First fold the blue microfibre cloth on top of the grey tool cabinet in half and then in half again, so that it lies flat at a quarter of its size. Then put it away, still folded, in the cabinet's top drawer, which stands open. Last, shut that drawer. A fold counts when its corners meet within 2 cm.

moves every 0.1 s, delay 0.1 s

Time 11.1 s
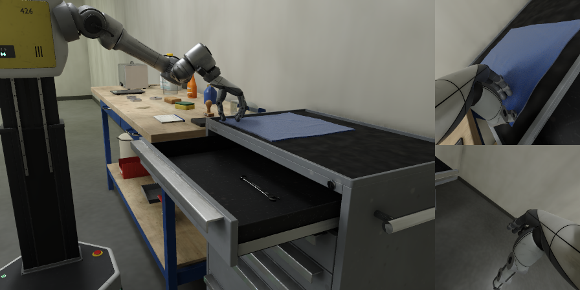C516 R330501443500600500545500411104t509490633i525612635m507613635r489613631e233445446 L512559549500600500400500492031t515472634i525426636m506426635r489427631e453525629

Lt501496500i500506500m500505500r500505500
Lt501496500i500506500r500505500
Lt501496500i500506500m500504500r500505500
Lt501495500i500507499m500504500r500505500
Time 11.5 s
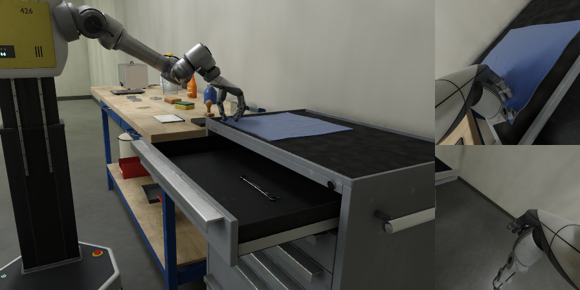C516 R330501443500600500545500411104t509490633i525612635m507613635r489613631e233445446 L512559549500600500400500492020t516468634i525432636m506431635r489434631e453525629

Lt501495500i500507499m500504500r500505500
Lt501495500i500506500m500504501r500505500
Lt501495500i500505500m500504500r500505500
Lt501495500i500505500m500505500r500505500
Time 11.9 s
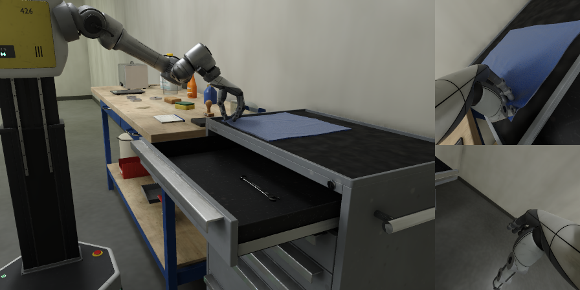C516 R330501443500600500545500411104t509490633i525612635m507613635r489613631e233445446 L511559549500600500400500492010t516463634i525438636m506436635r489439631e453525629

Lt501495500i500506500m500505500r500505500
Lt501495500i500506500m500505500r500505500
Lt501494500i500507499m500505500r500505500
Lt501493499i500507498m500506499r500504500
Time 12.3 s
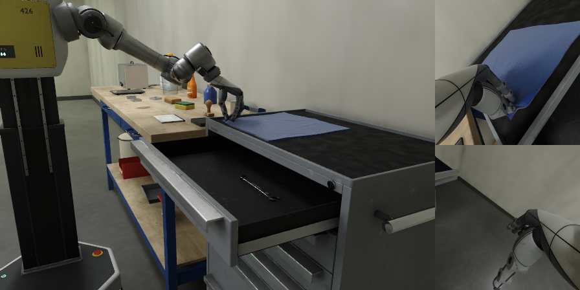C516 R330501443500600500545500411104t509490633i525612635m507613635r489613631e233445446 L511559549500600500400500492002t517460635i525443637m506441636r489445632e453525629

L499501501t501497499
Li499503499m500506499
Lt501495498m500504499
Lt503478493i496510496m499505497
Lt505462483i494519491m499509494
Lt507452473i493526486m499513492
Lt507453473
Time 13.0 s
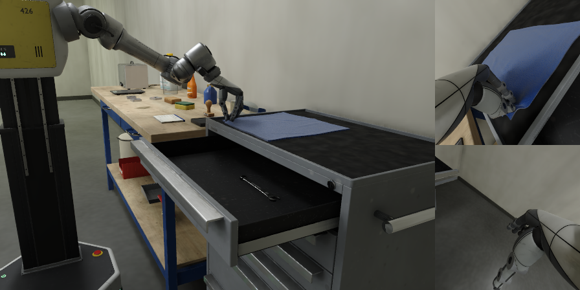C516 R330501443500600500545500411104t509490633i525612635m507613635r489613631e233445446 L512559548500600500400500492000t517459635i526445636m506444636r489448632e453525628

Lt507454474
Lt507454474
Lt507454474
Lt507454473
L500497501t507454473
L502488502500497500500t507454473
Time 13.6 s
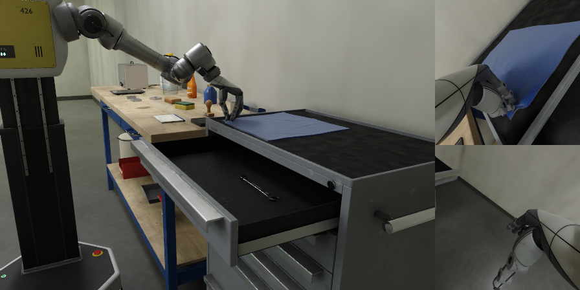C516 R330501443500600500545500411104t509490633i525612635m507613635r489613631e233445446 L511559549500600500400499492000t517458635i526445636m509444635r489448632e453525629

L505477504500494499500t507454473i492527486
L510467507500493499500t507454473
L515463509500492500500t507454473
L523467513500492500500t507454473
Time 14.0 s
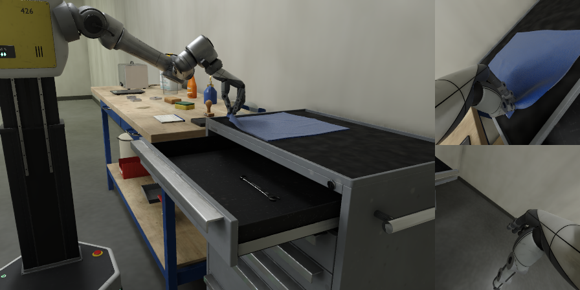C516 R330501443500600500545500411104t509490633i525612635m507613635r489613631e233445446 L514551550500600500401500485000t517458635i526445636m509444635r489448632e456523627

L530472516501494500500t507454473e512481496
L531478516501495500500t507454473e511481497
L527482515500496499500t507454473e508485498
L521485512500497499500t507454473
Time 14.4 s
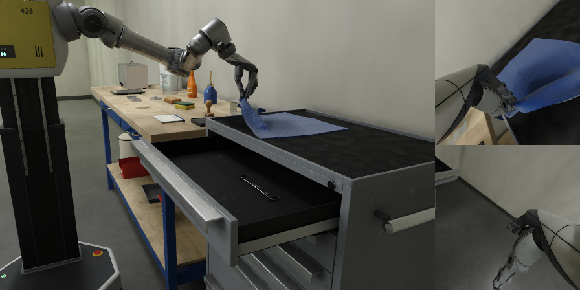C516 R330501443500600500545500411104t509490633i525612635m507613635r489613631e233445446 L526539556499600500403499476000t517458635i526445636m509444636r489448632e461516625

L515488510500497499500t507454473
L508492505t507454473
L502496502t507454473m496514492
Lt507454473
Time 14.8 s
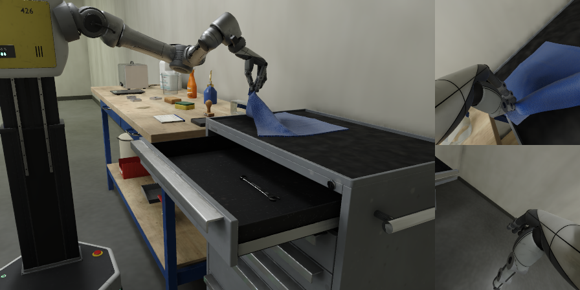C516 R330501443500600500545500411104t509490633i525612635m507613635r489613631e233445447 L533535560500600500404500472000t517458635i526445636m509444636r489448632e462512625

Lt507454473
Lt507454473
Lt507454473
Lt507454473
L499499501t507454473
L505502506500498502500t507454473
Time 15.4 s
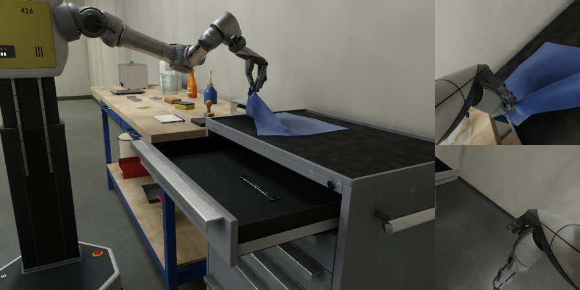C516 R330501443500600500545500411104t509490633i525612635m507613635r489613631e233445446 L534535560500600500404500472000t517457635i526445636m506444635r489448632e462512625

L511506512499497504500t507454473
L517508517498496505500t507454473
L520511521498495506500t507454473
L522512522498494507500t507454473
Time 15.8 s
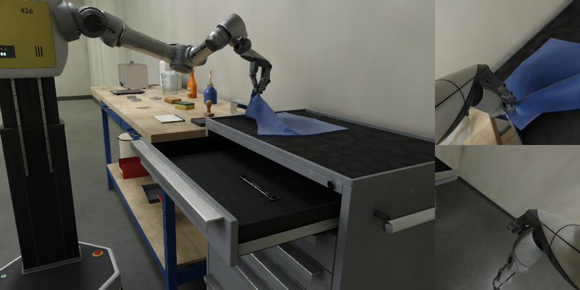C516 R330501443500600500545500411104t509490633i525612635m507613635r489613631e233445446 L538537565495600498405495468000t517457635i526445636m506444635r489448632e463512624

L523513521498494506500t507454473
L523515518498496503500t507455473
L522517516t507455473
L519516513t507455474
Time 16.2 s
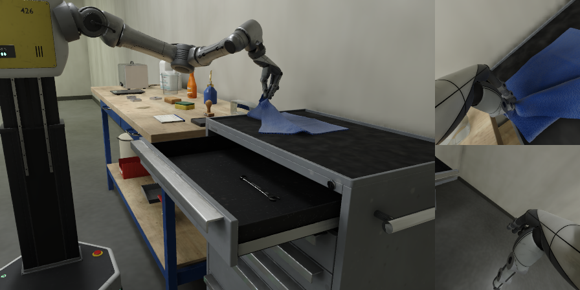C516 R330501443500600500545500411104t509490633i525612635m507613635r489613631e233445447 L548544573486599494409485462000t517457635i526445636m506444635r489448632e464512622

L515513510t507455474e503498496
L512511508t507455474
L510508507t507455473
L505504504t507455473
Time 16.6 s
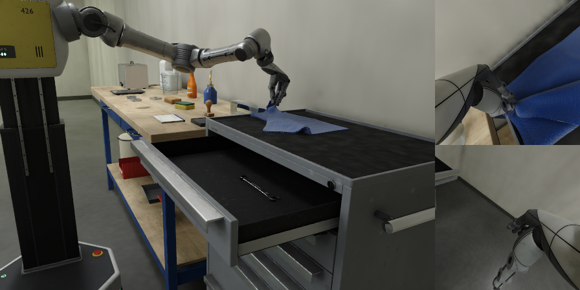C516 R330501443500600500545500411104t509490633i525612635m507613635r489613631e233445447 L555550578486599494409485461000t517457635i526445636m506444635r489448632e465511620

Lt507455473
L498499500t507455473
Lt507455473
Lt507455473
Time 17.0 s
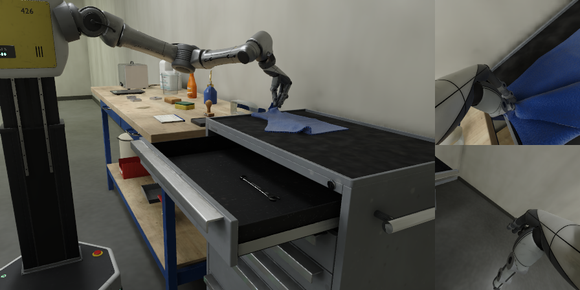C516 R330501443500600500545500411104t509490633i525612635m507613635r489613631e233445447 L557552579487599494409485461000t517457635i526445636m506444635r489448632e465512620

Lt506455474i492526486
Lt504467483i494517491m500508495r500496500
Lt500491495i498500498m501496499r500491500
Lt498510499i499488499m501488500r500479502
Lt498513500i497481501m500487500r500485500
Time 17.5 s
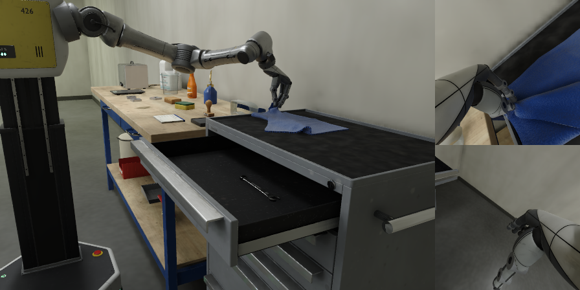C516 R330501443500600500545500411104t509490633i525612635m507613635r489613631e233445447 L557552579487599494409486461000t517456634i527443636m506441635r489443631e465512620

Lt497516501i498485500m500488501
Lt499508500i499493500m500496500
Lt500501500i500501499
Li500503500m500502500
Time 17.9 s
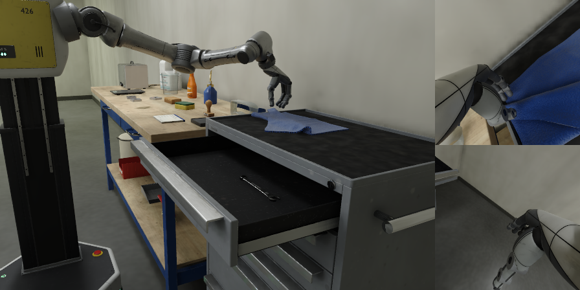C516 R330501443500600500545500411104t509490633i525612635m507613635r489613631e233445447 L557552579487599494409486461026t515470634i525428635m507429635r489430631e465512620

hold
hold
hold
L499485501t500502500i500498500m500498500r500497500
L498472499500501500500
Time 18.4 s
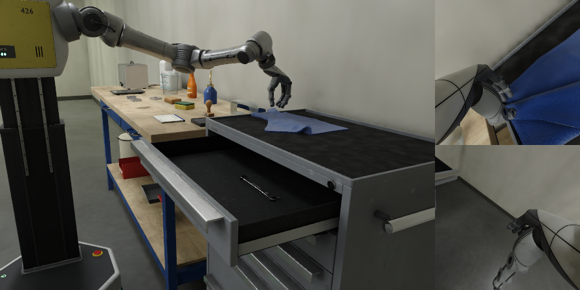C516 R330501443500600500545500411104t509490633i525612635m507613635r489613631e233445447 L557552579487599494409486461022t515469634i525430636m507430635r489430631e465512620

L496468488500506500500t499505500i500495500m500495500r500495500
L494472476500512499500t499507500i500493500m500492500r500493500
L491482464500518497500
L489492455500522497500i500496500m500496500
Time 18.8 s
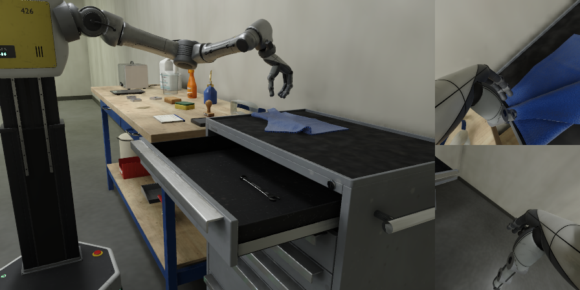C516 R330501443500600500545500411104t509490633i525612635m507613635r489613631e233445447 L556541574487599495406486470032t515473634i525425636m507425635r489425631e467507619

L489497451499524497500t500502500
L489498451499524497500
L488498452498524496500
L488497451498524496500
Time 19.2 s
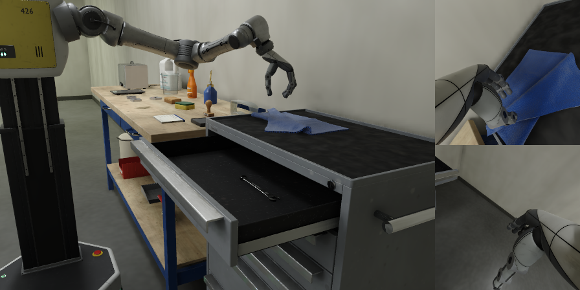C516 R330501443500600500545500411104t509490633i525612635m507613635r489613631e233445446 L552539551491600500401491507039t514477634i525422636m507421635r489421631e469508613

L488498451499524497500
L488498452499524497500e506499480
L490498457498521497500e505499482
L491498464498518497500
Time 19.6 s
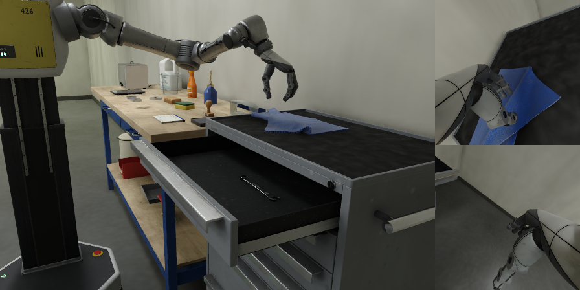C516 R330501443500600500545500411104t509490633i525612635m507613635r489613631e233445447 L549538532496600502407496537040t514477634i525422636m507421635r489421631e471508607

L492498471498515498500
L494499478499512499500
L496498488499507499500
hold
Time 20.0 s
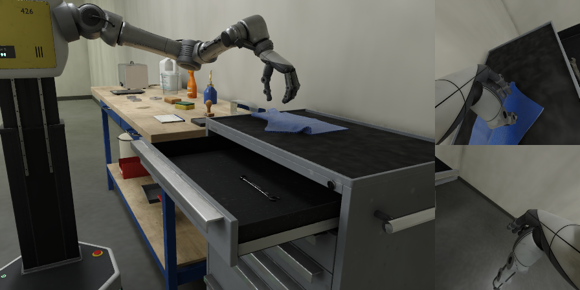C516 R330501443500600500545500411104t509490633i525612635m507613635r489613631e233445447 L547538518499600501419499559040t514477634i525422636m507421635r489421631e473508601

hold
hold
L499509500500499500500
L499519499500498500500
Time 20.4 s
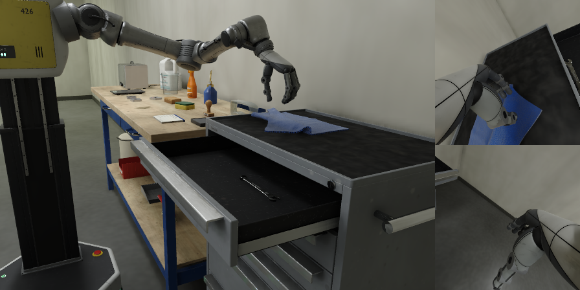C516 R330501443500600500545500411104t509490633i525612635m507613635r489613631e233445447 L547538518500600500419499559040t514477634i525422636m507421635r489421631e473508601

L499527498499498500500
L499530499499498499500
L498529500
L498525500
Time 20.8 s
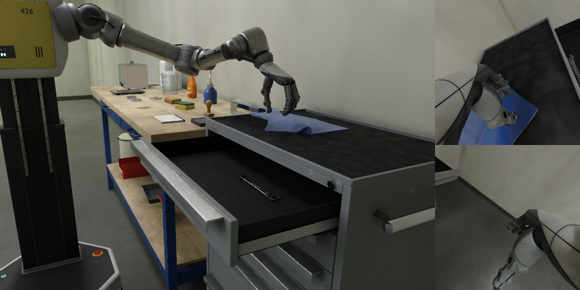C516 R330501443500600500545500411104t509490633i525612635m507613635r489613631e233445447 L547549517500600500418500557040t514477634i525422636m507421635r489421631e471514600

L498521500
L498516501
L498508500
hold
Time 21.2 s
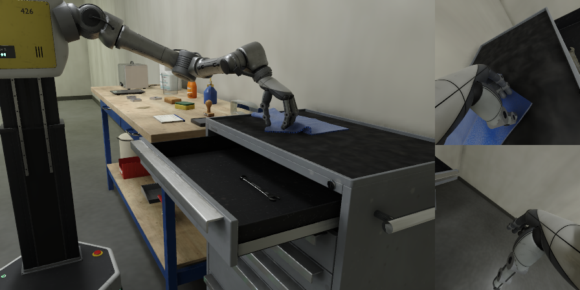C516 R330501443500600500545500411104t509490633i525612635m507613635r489613631e233445447 L547559517500600500418500557040t514477634i525422636m507421635r489421631e469518599

hold
L499500501
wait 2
L499501501
hold
L499501501t500498500i500502500m500501500r500502500
Lt501495500i500505500m500505500r500505500
L499502501r500505500
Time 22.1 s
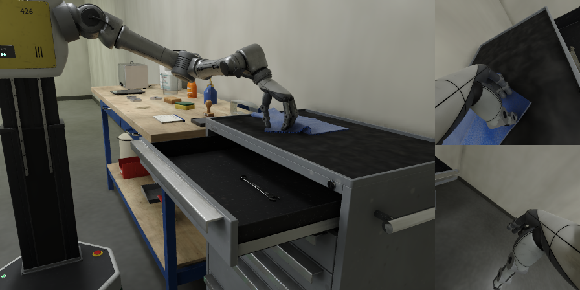C516 R330501443500600500545500411104t509490633i525612635m507613635r489613631e233445447 L547559517500600499418501557039t514477634i525422635m507422635r489421631e469519599

Lt501495500i500505500m500505500r500505500
Lt501496500i500505500m500505500r500505500
Lt501496500i500505500r500505500
Lt501496500i500505500m500505500r500505500
